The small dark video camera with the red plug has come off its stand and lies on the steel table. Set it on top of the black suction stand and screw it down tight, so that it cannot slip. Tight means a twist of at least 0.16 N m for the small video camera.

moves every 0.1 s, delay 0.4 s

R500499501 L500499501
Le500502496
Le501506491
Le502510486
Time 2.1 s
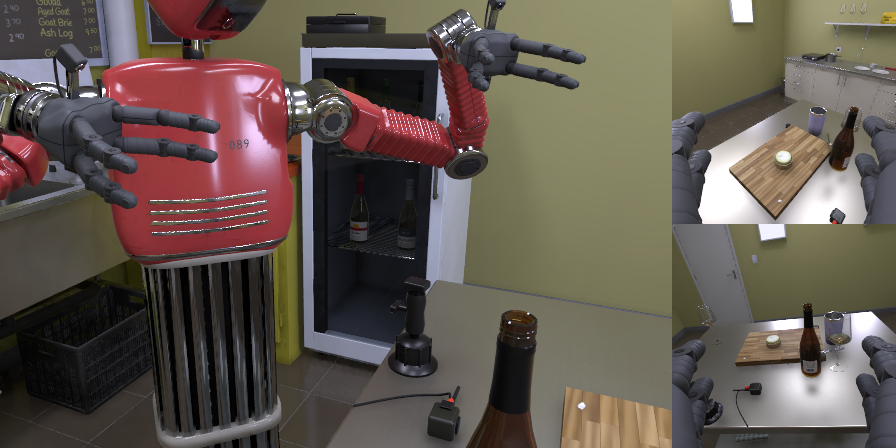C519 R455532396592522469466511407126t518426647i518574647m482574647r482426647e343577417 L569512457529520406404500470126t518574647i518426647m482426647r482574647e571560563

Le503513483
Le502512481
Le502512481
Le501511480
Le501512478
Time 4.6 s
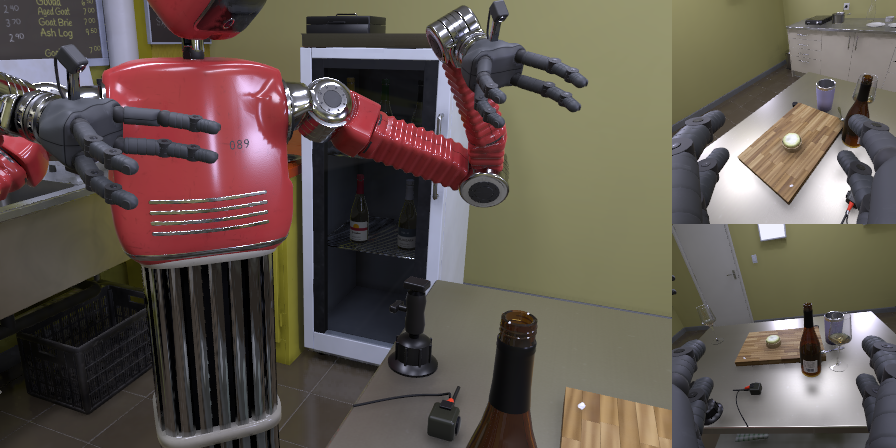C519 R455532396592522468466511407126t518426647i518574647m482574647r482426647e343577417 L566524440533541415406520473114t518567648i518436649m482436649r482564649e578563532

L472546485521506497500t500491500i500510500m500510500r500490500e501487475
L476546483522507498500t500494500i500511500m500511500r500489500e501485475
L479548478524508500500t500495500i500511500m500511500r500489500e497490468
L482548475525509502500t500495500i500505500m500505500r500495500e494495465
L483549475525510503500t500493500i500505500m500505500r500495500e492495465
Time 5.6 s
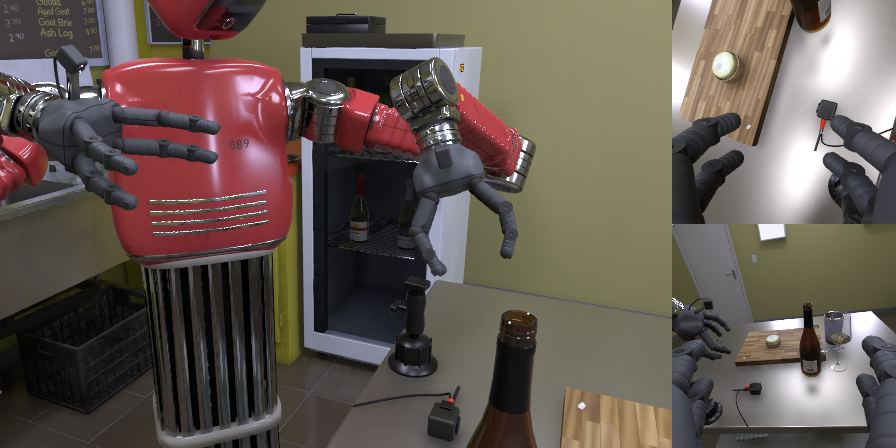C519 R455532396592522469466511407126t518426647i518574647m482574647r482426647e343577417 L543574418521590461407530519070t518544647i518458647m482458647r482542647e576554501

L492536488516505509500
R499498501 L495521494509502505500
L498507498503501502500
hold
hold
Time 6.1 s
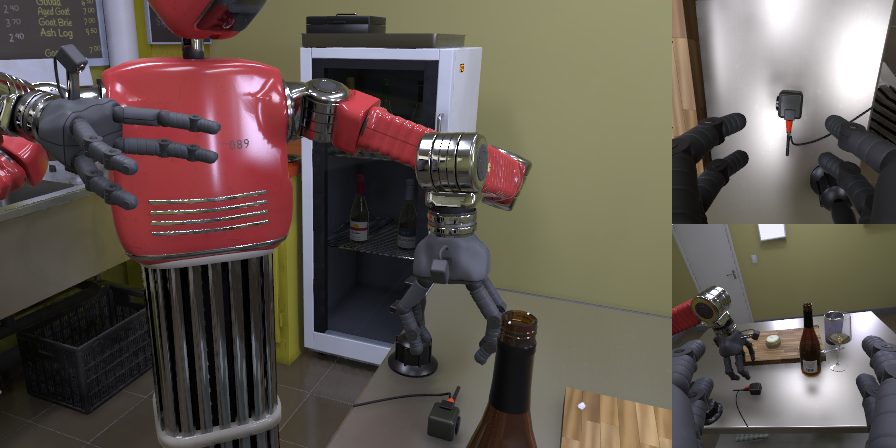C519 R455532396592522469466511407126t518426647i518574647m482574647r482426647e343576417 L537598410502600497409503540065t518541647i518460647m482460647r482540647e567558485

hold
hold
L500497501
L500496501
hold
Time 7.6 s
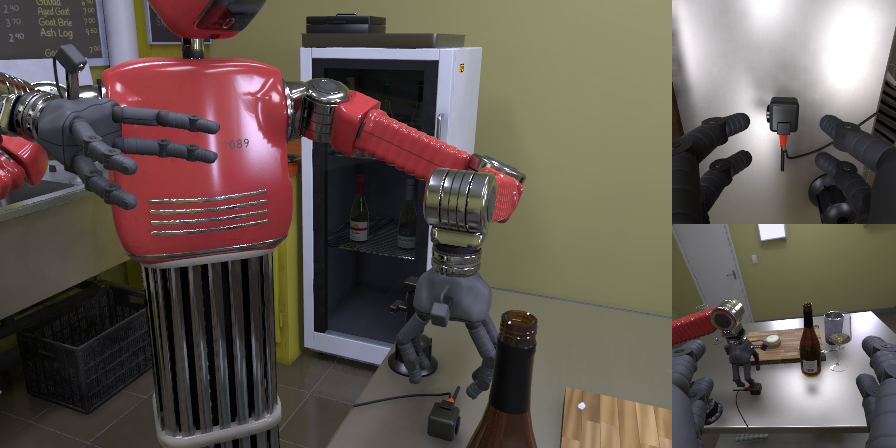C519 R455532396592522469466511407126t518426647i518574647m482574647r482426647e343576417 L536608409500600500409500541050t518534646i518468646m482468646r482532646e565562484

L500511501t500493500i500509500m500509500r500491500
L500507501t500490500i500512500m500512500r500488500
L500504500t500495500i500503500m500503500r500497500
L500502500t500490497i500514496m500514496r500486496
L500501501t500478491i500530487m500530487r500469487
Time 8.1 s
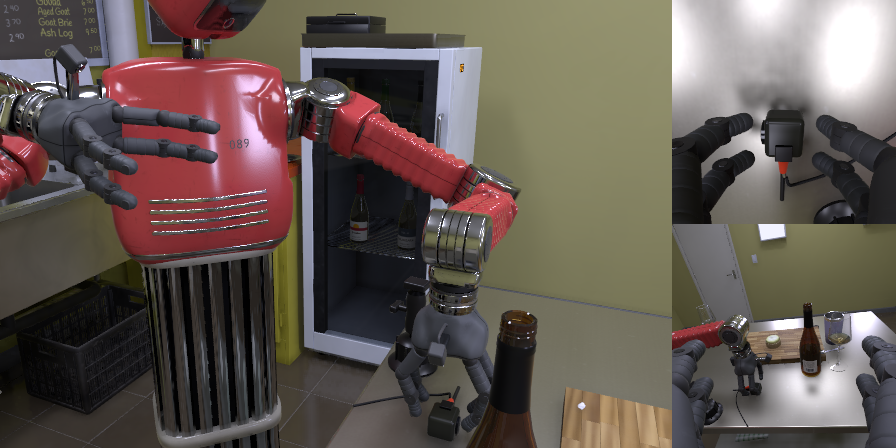C519 R455532396592522469466511407126t518426647i518574647m482574647r482426647e343576417 L536619408500600500409500541046t518531647i518469646m482469646r482531646e564567485

Lt500467484i500544475m500544475r500455475
Lt500466483i500546472m500546472r500453472
L500497501i500545473m500545473r500454473
L500493501t500469484i500544474m500544474r500456474
L500487501t500470485i500543475m500543475r500457475
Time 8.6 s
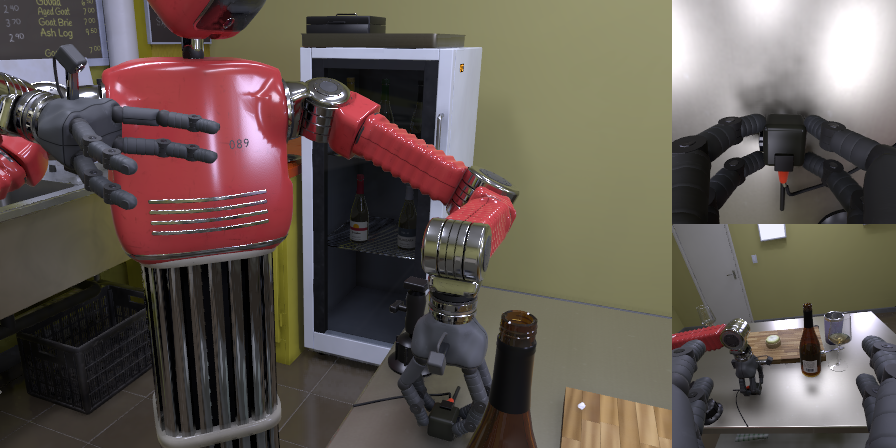C519 R455532396592522469466511407126t518426647i518574647m482574647r482426647e343576417 L536620408500600500409500541029t518523645i518478645m482477645r482523645e564567486

L499479500i500543476m500543476r500458476
L499472500
L499470500e504486496
L500473501
L501482501t500471486i500542476m500542476
hold
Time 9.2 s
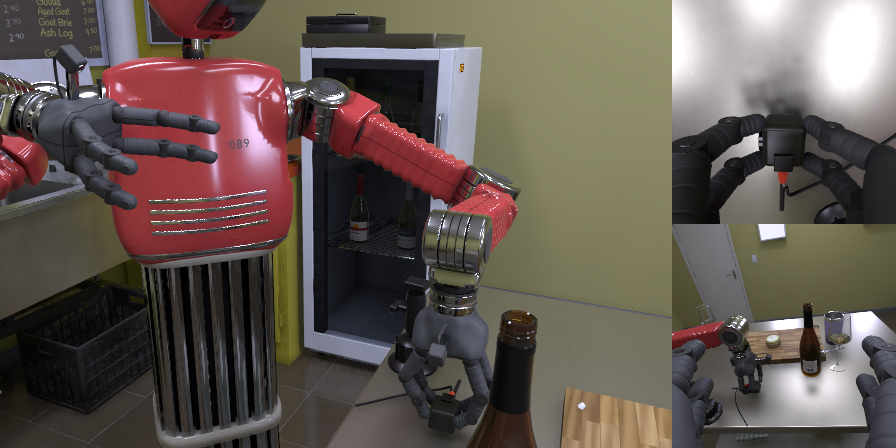C519 R455532396592522469466511407126t518426647i518574647m482574647r482426647e343576417 L536615408500600500409500541029t518522645i518477645m482477645r482522645e565565485

hold
hold
L499484501
L499469501e503482495
L499453500e507464494
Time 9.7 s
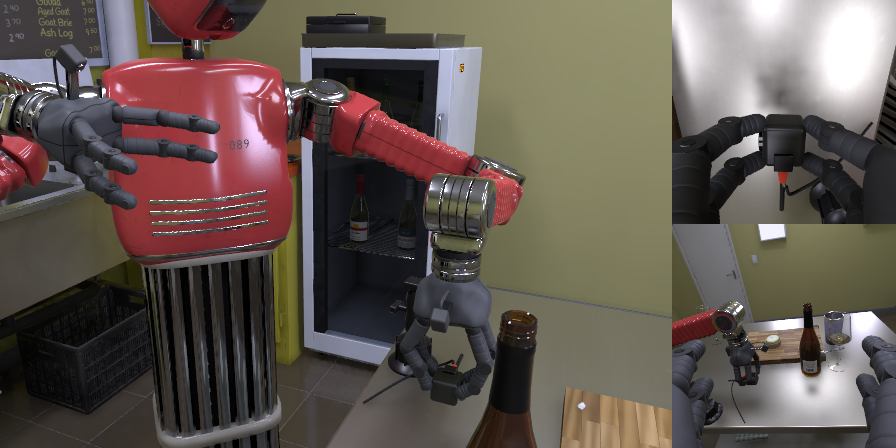C519 R455532396592522469466511407126t518426647i518574647m482574647r482426647e343577417 L537607408500600500409500541029t518523645i518477645m482477645r482522645e566561484

L500447502e510453497
L499442507498500499500e510454501
L498446514494500498500e513461513
L496455528488500496500e519469530
L495468542485500494500e522481543
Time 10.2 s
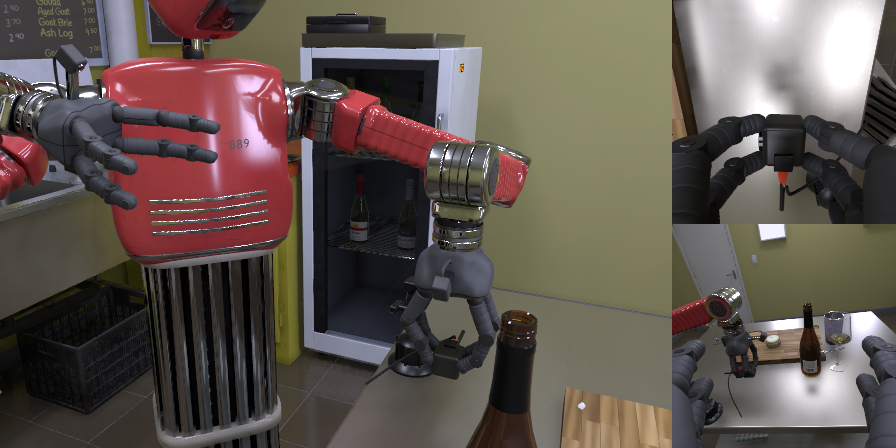C519 R455532396592522469466511407126t518426647i518574647m482574647r482426647e343577417 L536591408500600499409501541029t518523645i518477645m482477645r482522645e568549482

L494481551487500494500e520492547
L493488554491500496500e517496547
L493496556500500500500
L494503555510500505500
L495507547517500507500
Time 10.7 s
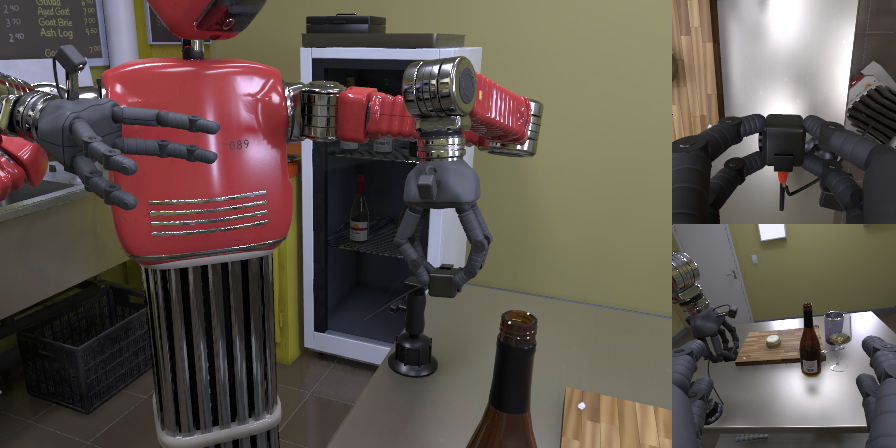C519 R455532396592522469466511407126t518426647i518574647m482574647r482426647e343577417 L535572423508598480410516540029t518523645i518477645m482477645r482522645e577536498

L496509537518500507500
L498507522513500505500
hold
L500499502502500501500
hold
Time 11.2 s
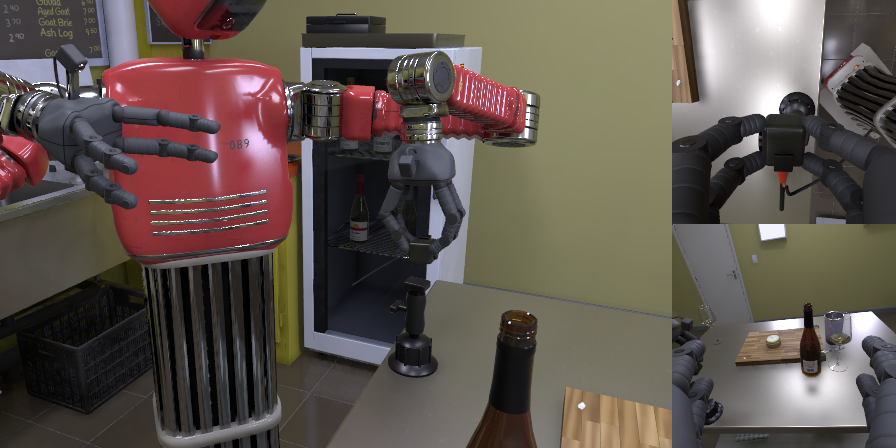C519 R455532396592522469466511407126t518426647i518574647m482574647r482426647e343577417 L532574448503600494409505541029t518523645i518477645m482477645r482522645e581536512

hold
hold
hold
hold
L500504500
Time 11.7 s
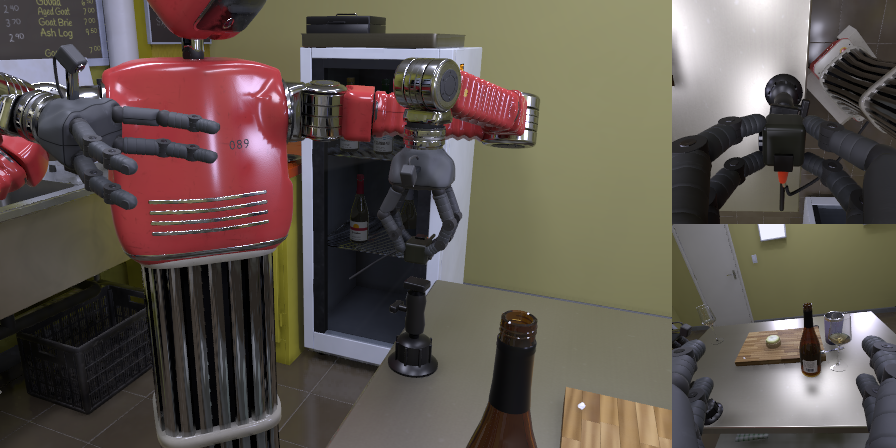C519 R455532396592522469466511407126t518426647i518574647m482574647r482426647e343577417 L532575451500600500409500541029t518523645i518477645m482477645r482522645e581536513

L500510500
L500514500
L500512500
L500509500
L500505500
L500503501
L500502501
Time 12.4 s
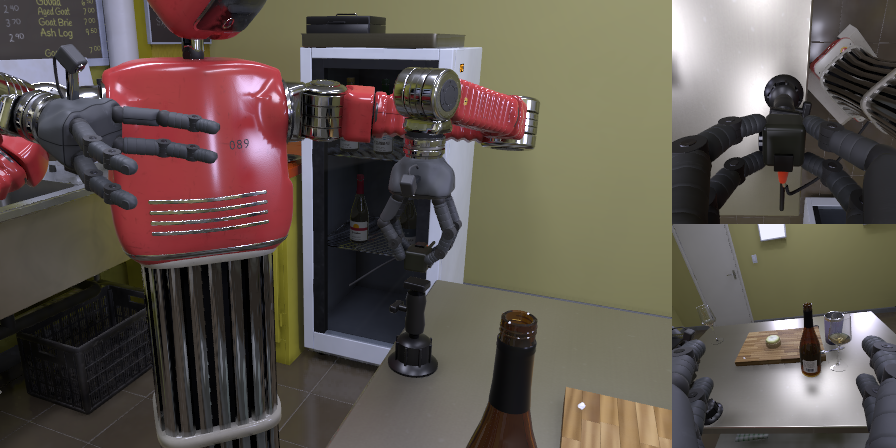C519 R455532396592522469466511407126t518426647i518574647m482574647r482426647e343577417 L532580450500600500409500542029t518523645i518477645m482477645r482522645e581539513

hold
hold
hold
hold
L500500500500514500500
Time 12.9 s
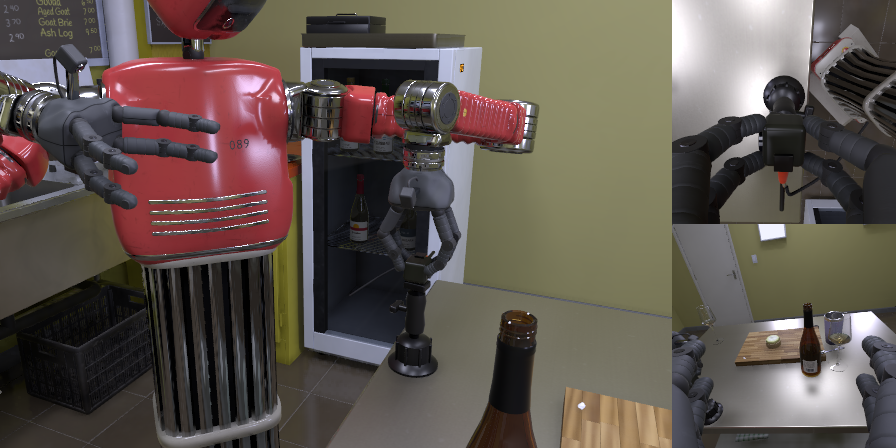C519 R455532396592522469466511407126t518426647i518574647m482574647r482426647e343577417 L532582450500600500409500542029t518523645i518477645m482477645r482522645e581539514

L500500500500530500500
L499500500500545500500e501499501
L499500500500553500500
L500500501500558500500
L500500501500559500500
L500500501500559500500
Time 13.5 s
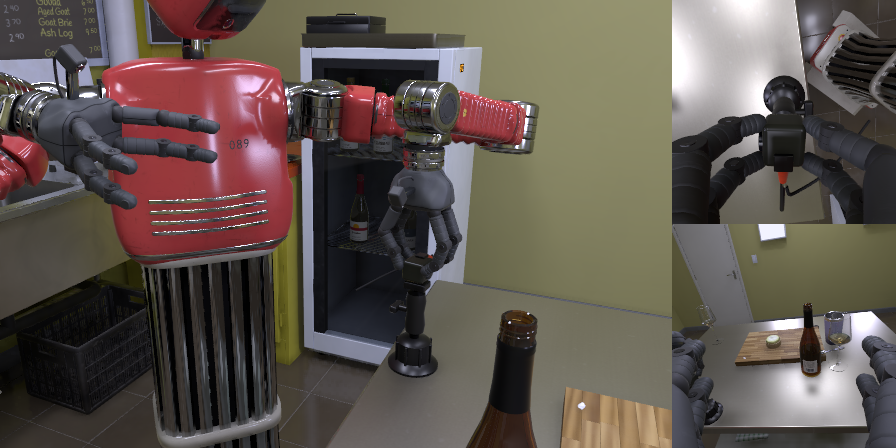C519 R455532396592522469466511407126t518426647i518574647m482574647r482426647e343577417 L532582450500600500429500571029t518522645i518477645m482477645r482522645e581539514

L500500501500558499500e500499500
L500500501500559499500
L500500501500559500500
L500500501501559500500
L500500501500558500500
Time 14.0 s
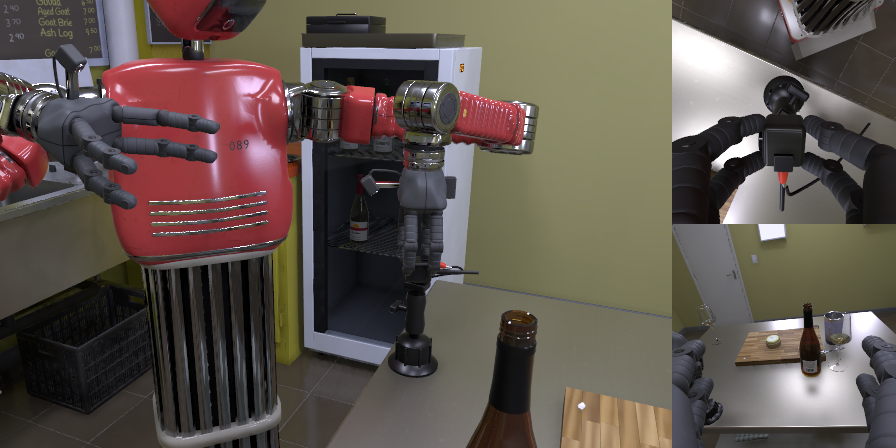C519 R455532396592522469466511407126t518426647i518574647m482574647r482426647e343577417 L532583451500600500523500597029t518522645i518477645m482477645r482522645e581540514

L500500501500558500500
L500500501500558500500e499499499
L500500500500556499500t500483494i500526490m500526490r500474490
L500499501500549499500t500498500i500503500m500503500r500497500
L500499501500537500500t500501500i500500501m500500501r500500501
